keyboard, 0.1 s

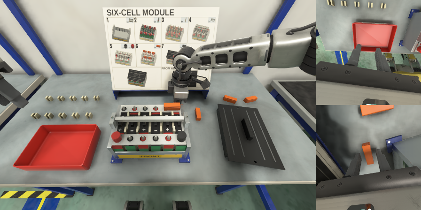R 83 405 359, 0 100 0, -6 0 -100, 38. L -342 214 201, 0 100 0, 99 0 -17, 36. Base. Head 0 49. Camera 431, 0 75 66, 100 0 0

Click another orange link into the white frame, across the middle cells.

R> f1
